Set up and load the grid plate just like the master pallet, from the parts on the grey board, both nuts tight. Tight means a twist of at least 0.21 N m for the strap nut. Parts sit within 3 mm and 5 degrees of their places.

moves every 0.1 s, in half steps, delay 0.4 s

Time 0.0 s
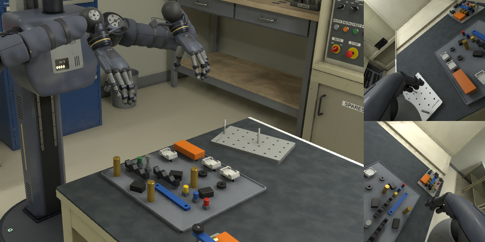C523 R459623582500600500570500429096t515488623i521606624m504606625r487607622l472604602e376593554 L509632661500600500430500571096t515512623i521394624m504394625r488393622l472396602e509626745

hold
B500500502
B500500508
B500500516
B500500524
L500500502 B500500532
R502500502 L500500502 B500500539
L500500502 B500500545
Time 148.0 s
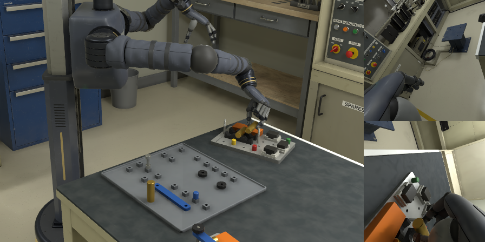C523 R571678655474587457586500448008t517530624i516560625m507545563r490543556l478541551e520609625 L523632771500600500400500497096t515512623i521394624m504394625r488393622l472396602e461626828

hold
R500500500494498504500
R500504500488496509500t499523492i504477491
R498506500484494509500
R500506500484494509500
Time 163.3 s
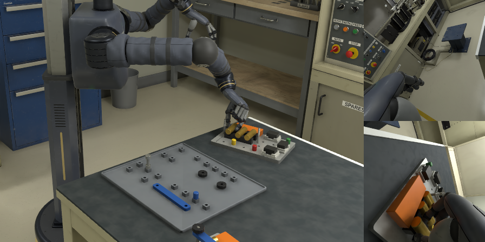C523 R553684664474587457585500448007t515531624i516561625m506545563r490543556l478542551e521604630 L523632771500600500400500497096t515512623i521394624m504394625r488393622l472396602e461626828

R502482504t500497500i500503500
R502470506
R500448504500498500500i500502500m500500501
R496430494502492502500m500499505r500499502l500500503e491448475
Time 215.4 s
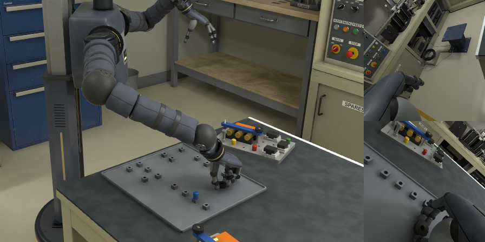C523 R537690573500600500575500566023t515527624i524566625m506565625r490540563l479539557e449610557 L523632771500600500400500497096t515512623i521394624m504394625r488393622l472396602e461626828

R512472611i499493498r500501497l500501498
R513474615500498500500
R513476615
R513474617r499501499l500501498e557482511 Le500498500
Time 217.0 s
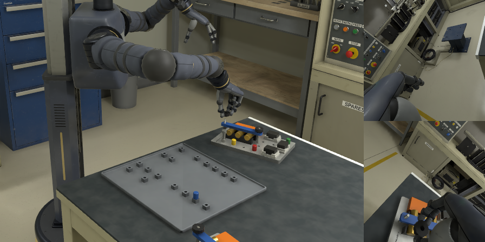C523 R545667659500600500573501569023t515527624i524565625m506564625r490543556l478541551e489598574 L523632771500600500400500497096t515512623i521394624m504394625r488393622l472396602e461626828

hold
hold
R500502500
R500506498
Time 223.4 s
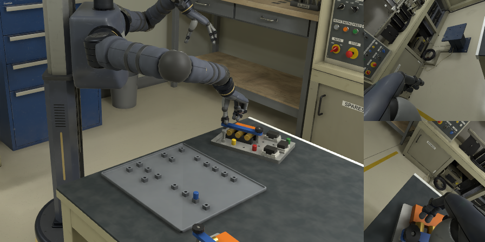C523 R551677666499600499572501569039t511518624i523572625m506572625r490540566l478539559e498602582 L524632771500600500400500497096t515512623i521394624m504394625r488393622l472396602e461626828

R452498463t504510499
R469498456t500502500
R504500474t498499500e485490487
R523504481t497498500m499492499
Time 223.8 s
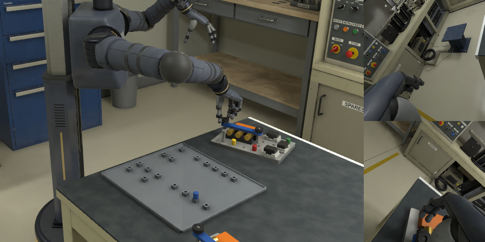C523 R546677671500600500572501569044t515514625i524573626m506573625r490540566l478539559e500603584 L523632771500600500400500497096t515512623i521394624m504394625r488393622l472396602e461625828

R525502479t498498500m498490498
R525500481m499491498
R529502488m499493498
R522502497i498495499m500499500
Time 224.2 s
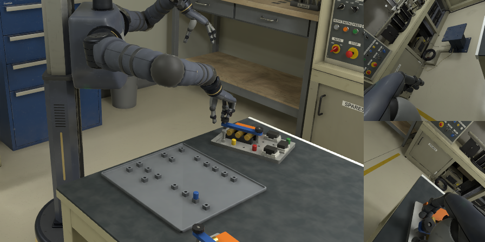C523 R541677665500600500572499570040t517522624i524573626m508581626r490540566l478539559e494603578 L523632771500600500400500497096t515512623i521394624m504394625r488393622l472396602e461626828

R510500503m500502501
Ri500499500m501503501
Ri500501500
hold
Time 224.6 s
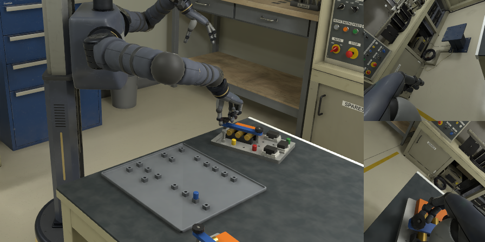C523 R547677662500600500572500569037t515521624i524575626m506570624r490540566l478539559e494602578 L523632771500600500400500497096t515512623i521394624m504394625r488393622l472396602e461626828

R515500511m500501500
R530500526
R515500525
R489500517
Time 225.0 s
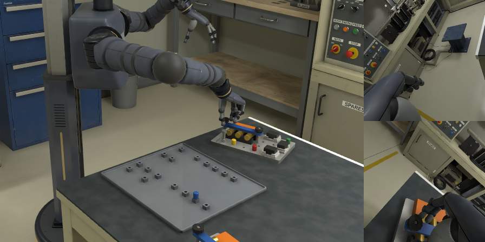C523 R548677662500600500572500569037t515520624i524573625m507573625r490540566l478539559e494602579 L523632771500600500400500497096t515512623i521394624m504394625r488393622l472396602e461626828

R477498515500500500500t502503500
R475498521t505504500
R480498529t507505500
R484498533t508508500
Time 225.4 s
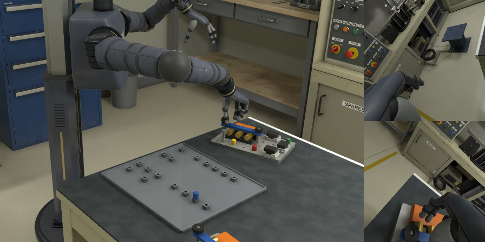C523 R552677666499600500572501569041t513518624i523573625m507573625r490540566l478539559e498602582 L523632771500600500400500497096t515512623i521394624m504394625r488393622l472396602e461626828

R472498504t507511499e491496490 L500500502
R454500463t503510499
R469500456t499501500
R503500474t497497500
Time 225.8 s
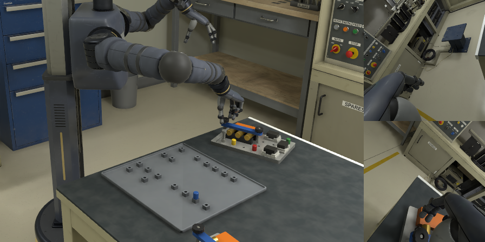C523 R547677669499600499572501569045t512513625i523573625m507573625r490540566l478539559e499602583 L523632771500600500400500497096t515512623i521394624m504394625r488393622l472396602e461626828

R523502481m499493499
R525502477m498491498
R516502469i500499500m498491498
R514500467
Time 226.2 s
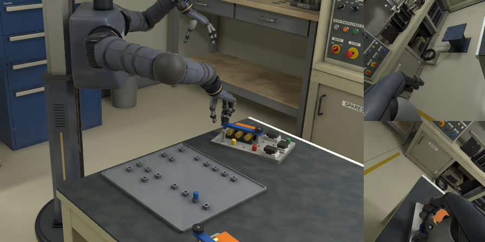C523 R540677666500600500572500569038t518524624i523573625m507579626r490540566l478539559e494602578 L523632771500600500400500497096t515512623i521394624m504394625r488393622l472396602e461626828

R530502498i499492500m500498500
R548502537i499489500m501502501
R531500544i500495500m501503501e538494536
R495500524i500501500e513494513
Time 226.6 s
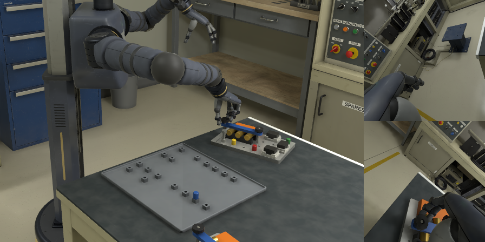C523 R545677662500600500572500569040t515521624i525579626m506573625r490540566l478539559e493602577 L523632771500600500400500497096t515512623i521394624m504394625r488393622l472396602e461626828

R477498515
R475498519t505503501
R482500529t507504501
R486500535t507507500
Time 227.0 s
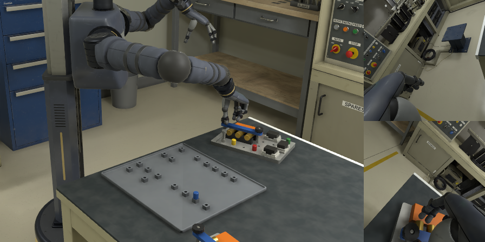C523 R551677666499600499572501569038t513519624i524571626m506572625r490540566l478539559e498601582 L523632771500600500400500497096t515512623i521394624m504394625r488393622l472396602e461626828

R470498506t507511500
R452498463t503510499
R469500454t499502500
R504500474t497498500
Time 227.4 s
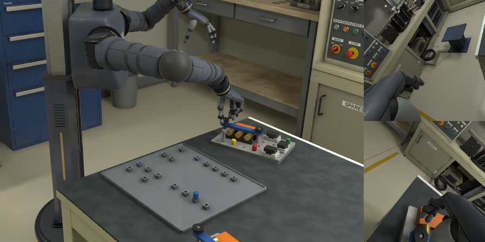C523 R547677669499600499572501569045t512513625i524573626m506573625r490540566l478539559e499602583 L523632770500600500400500497096t515512623i521394624m504394625r488393622l472396602e461626828

R523502481
R523502479m498491498
R516502469m499491498e492490494
R514500465i499497499
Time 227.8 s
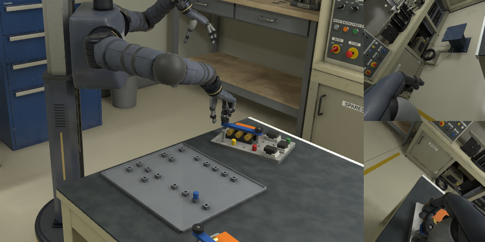C523 R540677666500600500572500569038t518523624i524573626m507579626r490540566l478539559e494603578 L523632771500600500400500497096t515512623i521394624m504394625r488393622l472396602e461626828

R530502496t500499500
R548504537i498489499m500502501
R531500544m500503501
R496500526i501500500
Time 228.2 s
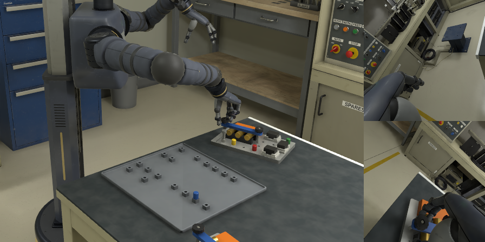C523 R545677662499600500572500569040t515521625i525579626m506573625r490540566l478539559e493601577 L523632771500600500400500497096t515512623i521394624m504394625r488393622l472396602e461625828

R477498517i501502500
R475498519t505504500
R482498529
R486498535t507507499
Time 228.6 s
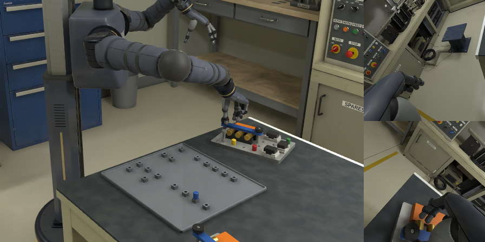C523 R551677666499600499572501569038t514518625i523571625m506572625r490540566l478539559e498601583 L523632771500600500400500497096t515512623i521394624m504394625r488393622l472396602e461625828

R470498506t506510499
R454498463t503510499e460496460
R469500454t500502500
R503500474t498498500
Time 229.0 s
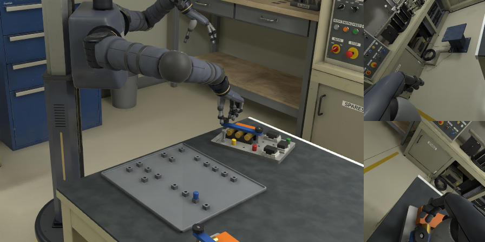C523 R547677669499600499572501569045t512513625i524573625m506573625r490540566l478539559e499602583 L523632770500600500400500497096t515512623i521394624m504394625r488393622l472396602e461625828

R523502481
R525502479m499491498
R525502481m499491498
R529502488
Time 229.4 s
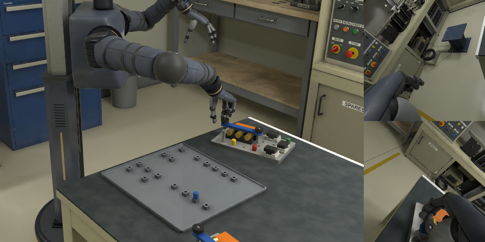C523 R540677666500600500572500569038t517523624i524573625m507579627r490540566l478539559e494602579 L523632771500600500400500497096t515512623i521394624m504394625r488393622l472396602e460625828

R522502499i498496500m500499500
R508500504i499498500m500502500
hold
Rm500502500
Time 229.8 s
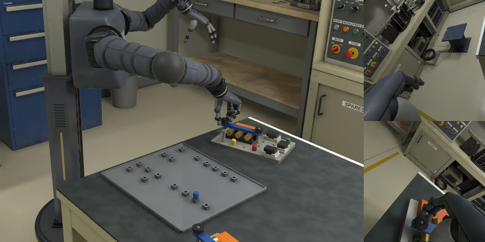C523 R545677663499600500572500569039t516521624i525577626m506572625r490540566l478539559e494601578 L523632771500600500400500497096t515512623i521394624m504394625r488393622l472396602e460625828

R502500500
R515500511
R529500524
R515500523
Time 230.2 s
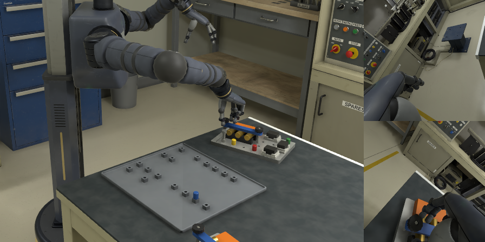C523 R548677662499600500572501569037t516521624i523573625m506572625r490540566l478539559e495601579 L523632771500600500400500497096t515512623i521394624m504394625r488393622l472396602e461625828

R489500515
R477498515
R475498521
R480500529t506504501e511496511
